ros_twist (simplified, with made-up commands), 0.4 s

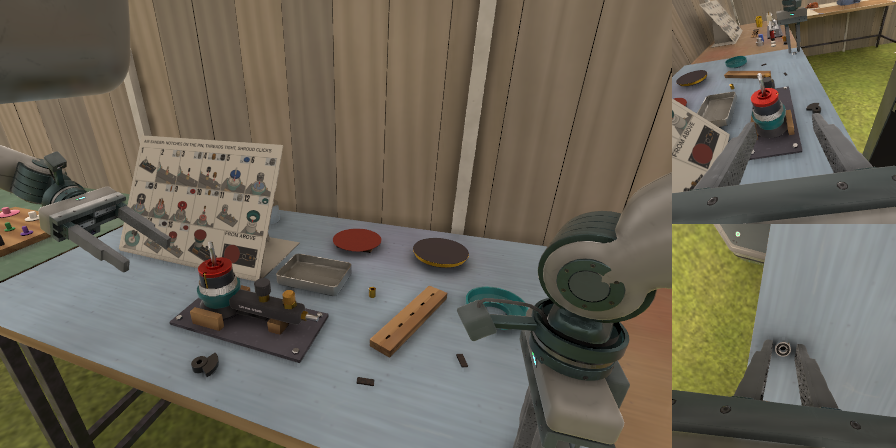R 195 -473 23, 0 0 -100, 100 9 0, 32. L 271 156 131, 0 -91 -40, -100 0 1, 78. Base. Camera -105 -379 431, 83 36 -42, 39 -92 -2

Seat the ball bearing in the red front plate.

right_twist: {linear: {x: -0.002, y: 0.000, z: -0.008}, angular: {x: 0.00, y: 0.00, z: 0.00}}
right_gripper: {position: 0.032}
left_twist: {linear: {x: 0.000, y: 0.000, z: 0.000}, angular: {x: 0.00, y: 0.00, z: 0.00}}
left_gripper: {position: 0.078}
cmd_vel: {linear: {x: 0.000, y: 0.000}, angular: {z: 0.000}}
